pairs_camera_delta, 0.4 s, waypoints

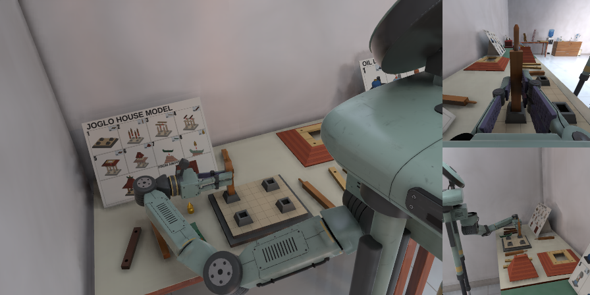R 11 89 1072, 95 -16 26, 30 48 -82, 19. Base. Camera 768, -10 -84 -53

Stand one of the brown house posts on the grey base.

position x=+1 y=+1 z=+1 rotation rx=-0.4 ry=+0.0 rz=+0.0 grip=+21 | base forward=+0 left=+0 turn_left=+0.0
